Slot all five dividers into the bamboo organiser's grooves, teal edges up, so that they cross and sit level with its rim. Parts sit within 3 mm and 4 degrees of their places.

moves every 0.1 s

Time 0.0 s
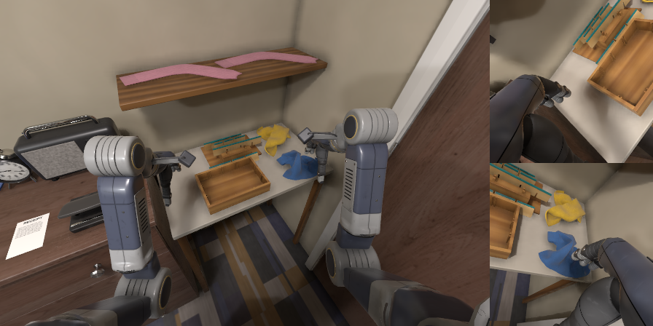C544 R550603355500600500495500600096t515488623i521606624m504606625r487607622l472604602e558617290 L450605340501600500505500400096t515512623i521394624m504394625r487393622l472396602e446622279 E497544

R500499499t500501500i500499500m500499500r500499500 L500499499t500499500i500501500m500501500r500501500
R499502498t500509501i500491501m500491500r500491500l500493504 L500502496501502500500t500491501i500509501m500509500r500509500l500507504
R497507497t500512501i500487501m500488500r500488500l500491505 L501507492504505499500t500488501i500513501m500512500r500512500l500509505
R495510496t500514501i500487501m500488500r500488500l501491504 L502511487506507498500t500485501i500513501m500512500r500512500l501509504
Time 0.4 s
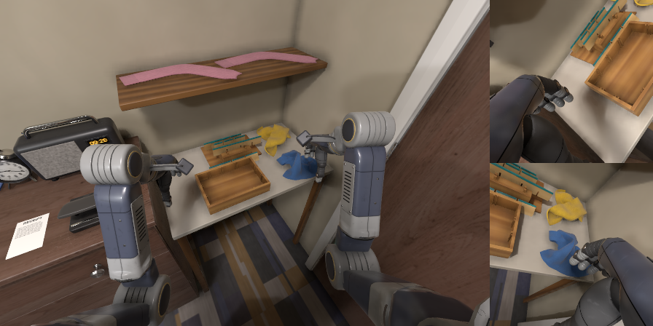C544 R549605354500600500495500600081t515499624i521594625m504596625r487596622l472597606e557618289 L450608338502600504500504400082t515501624i521406625m504404625r487404622l472403606e446624275 E497544

R495511496t500513500i500488500m500488500r500488500l501490504 L503513483507509498500t500487500i500512500m500512500r500512500l501510504
R495513496t500512500i500489500m500488500r500488500l500492502 L504515481508511498500t500488500i500511500m500512500r500512500l500508502
R494515496t500512500i500490500m500488500r500488500l500486501 L504517481508511497500t500487500i500510500m500512500r500512500l500514501
R494516495t500512500i500489500m500488500r500488500l500488500 L504518480509512497500t500488500i500511500m500512500r500512500l500512500
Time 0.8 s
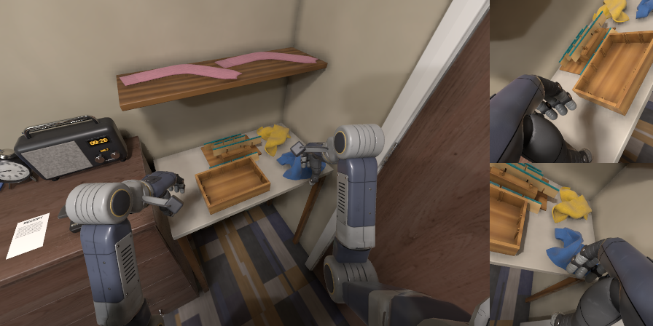C544 R547612353500600500495500600051t515514625i521580626m504581625r488581622l473581609e556622284 L452615331507599515484516403051t515485625i521420626m504419625r488419622l473419609e445631258 E497544

R493517495t500510500i500488500m500488500r500488500l500489500 L504518479509513497500t500490500i500512500m500512500r500512500l500511500
R492517495t500508500i500494500m500495500r500495500l500495500 L503517478509513497500t500493500i500506500m500505500r500505500l500505500
R492517495t500502500i500496500m500495500r500495500l500495500 L503517478510513497500t500498500i500504500m500505500r500505500l500505500
R492517496t500503500 L503518478510513497500t500501500m500501500
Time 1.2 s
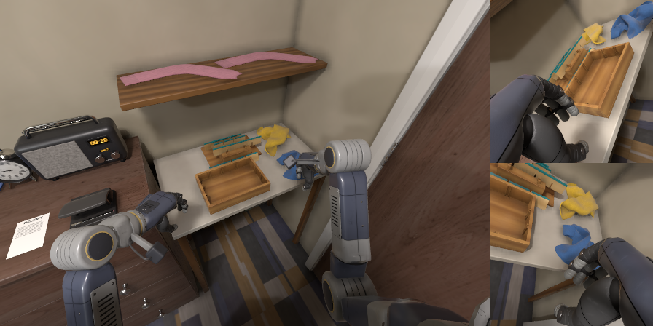C545 R542622350500600500495500600034t515522625i521571626m504571625r488571622l472573609e554628276 L453625320515595527466531411034t515478625i521429626m504429625r488429622l472427609e446636231 E497544

R493518496t500506499i500494499 L504518479509512497500t500493499i500506499m500503500
R494518496t500501500i500499500 L504516481508511498500t500499500i500501500m500501500
R495516496t500499500 L503515483508511498500t500492498i500504499m500503499
R496513497t500498500i500502500 L502513485507509498500t500501500i500498500m500501500
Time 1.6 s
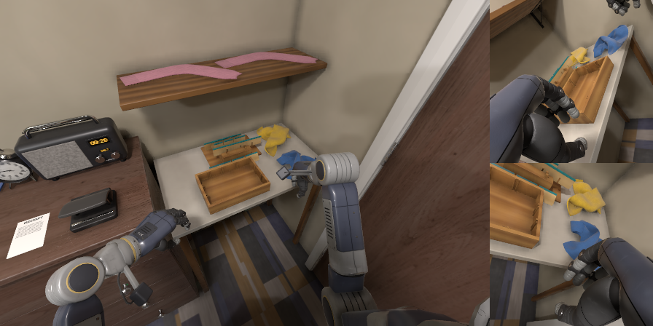C545 R540629349500600500495500600030t515524624i521569626m504570625r488570622l472572609e552631269 L454632312524590536453543423025t515472623i521433625m504431625r488430622l472428609e450633213 E497544

R496511497 L502511487506508498500
R497507497 L502507491504505499500
L501503495502502499500
hold
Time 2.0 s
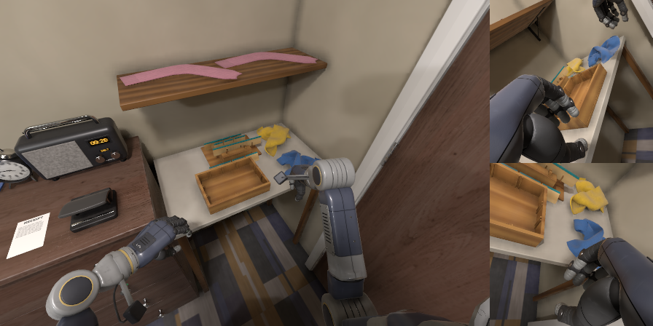C545 R539632348500600500495500600030t515524624i521569625m504570625r488570622l472572609e552632267 L455634309528588539450548428029t515475624i521431625m504431625r488430622l472428609e452630207 E497544

hold
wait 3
R500499498 L501499498
hold
hold
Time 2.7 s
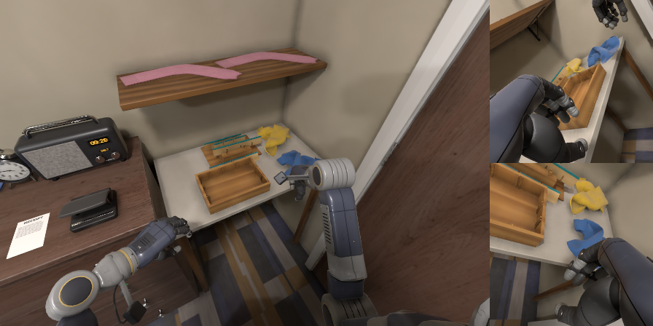C545 R539632348500600500495500600030t515524624i521569625m504570625r488570622l472572609e552632266 L455634309528588539450547428029t515475624i521431625m504431625r488430622l472428609e452630206 E497544

hold
B503498503
B510492511
B519485521
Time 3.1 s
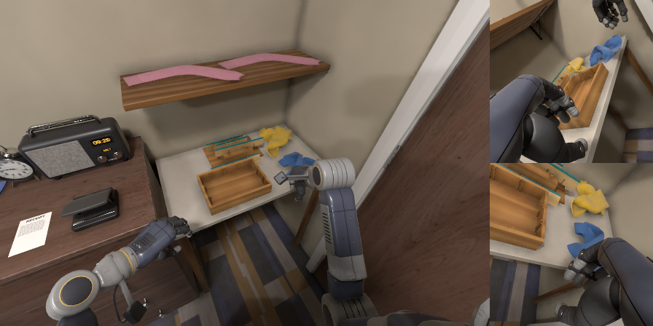C544 R540629352500600500494500600030t515524624i521569625m504570625r488570622l472572609e554630270 L457631312528588539450548428029t515475624i521431625m504431625r488430622l472428609e454628210 E497544

B529478531
B537473539
B544468546
B548465551
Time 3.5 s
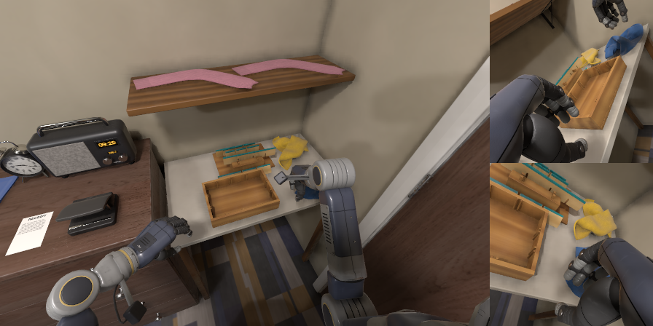C546 R540633351500600500493500600030t515524624i521569625m504570625r488570622l472572609e554634267 L457636311527588539451548427029t515475624i521431625m504431625r488430622l472428609e454632207 E497544

B551463554
B551463554
B550465552
L499500499 B546467549
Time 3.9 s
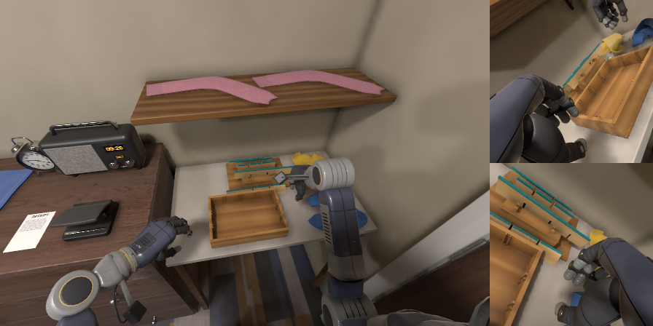C545 R539633353500600500493500600030t515524624i521569625m504570625r488570622l472572609e553633268 L457635313527588539451547427029t515475624i521431625m504431625r488430622l472428609e453631208 E497544

B541470544
L498499498500500500500 B534475536
B525481527
L498499497 B515488517
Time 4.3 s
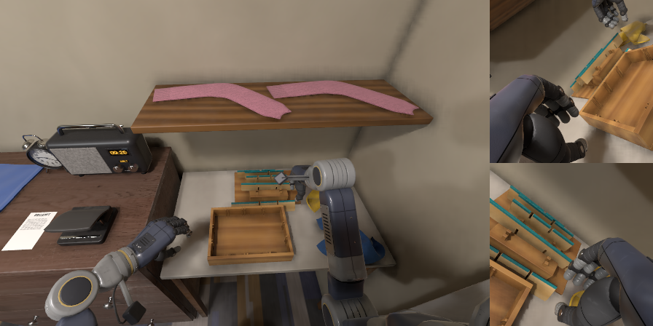C544 R542632353500600499494501600030t515524624i521569625m504570625r488570622l472572609e556633270 L459634314527588538450547427029t515475624i521431625m504431625r488430622l472428609e456630210 E497544

hold
hold
hold
hold
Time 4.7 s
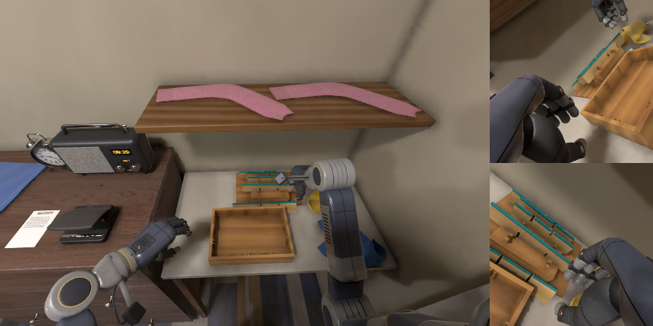C544 R543632353500600500495500600030t515524624i521569625m504570625r488570622l472572609e557633272 L460634314527588539450547428029t515475624i521431625m504431625r488430622l472428609e457630212 E497544

hold
hold
hold
hold
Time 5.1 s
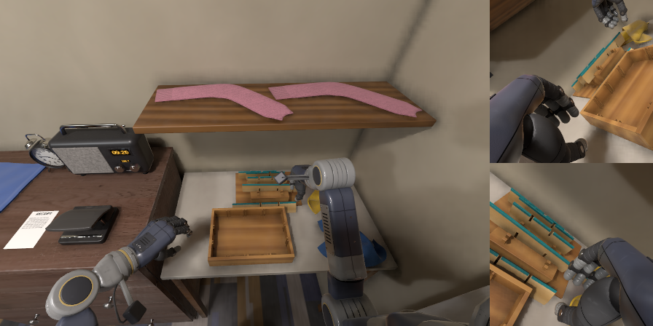C544 R543632353500600500495500600030t515524624i521569625m504570625r488570622l472572609e556633271 L460634314527588538450547428029t515475624i521431625m504431625r488430622l472428609e456630211 E497544

hold
L500500499
R499500501t500504500i500496500m500496500r500496500l500496500
R495502507t500505499i500498499m500498499
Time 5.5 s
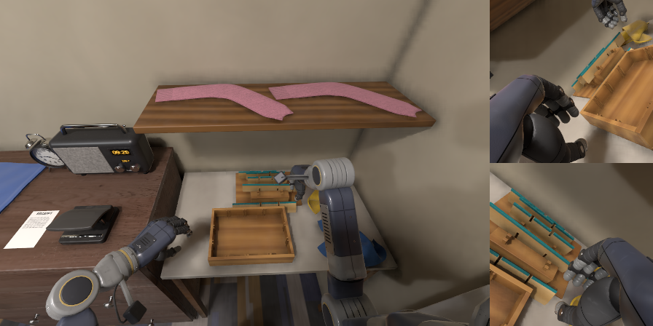C544 R543632354500600500495500600026t515526624i521567625m504568625r488568622l472570609e557633272 L460634314527588538450547428029t515475624i521431625m504431625r488430622l472428609e457630211 E497544

R489503514t502518495i500491497m500495498 L500499499
R484504519t500502500i500499500m500499500
R481505522t501511497i500494499m500496499
R480507524501501500500t499493503i500503502m500500501
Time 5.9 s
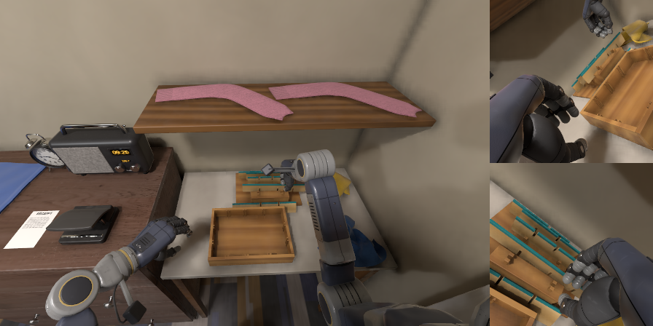C544 R535635363500600499495501600011t516537622i521562624m504564624r488566622l472568609e555630277 L460634314527588538450547428029t515475624i521431625m504431625r488430622l472428609e457630211 E497544

R479507526t500503500i500499500m500499500
R479505527t499492502i500503501m500502501
R479503527
R480504526
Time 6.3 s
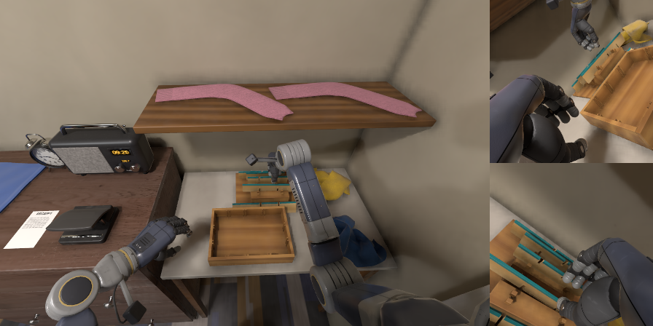C544 R526637375500600500495500600020t515530624i521565625m504566625r488566622l472568609e552626286 L460634314527588538450547428029t515475624i521431625m504431625r488430622l472428609e457630211 E497544

R482506524500501500500
R484505520
R487503516
R492501509
